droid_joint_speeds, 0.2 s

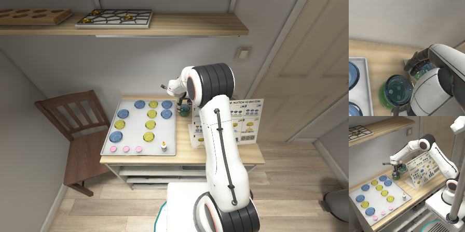R joints -15 40 95 -68 42 89, 732 78 81, 0 0 -100, 76 -65 0, 97, tips 22 7 176, 34 126 178, 9 126 178, -14 57 94, -31 56 84. Torso joints 586. Base. Head 0 50. Camera 19 157 828, 64 0 -77, 0 -100 0

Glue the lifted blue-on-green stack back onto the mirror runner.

[0.00, 0.11, -0.01, -0.10, -0.06, 0.17, 0.29, 0.000, 0.000, 0.000, 0.000, 0.000, 0.000, 0.000, 0.000, 0.000, 0.000, 0.000, 0.000, 0.000, 0.000, 0.000, 0.000, 0.000, 0.000, 0.00, 0.00, 0.00]
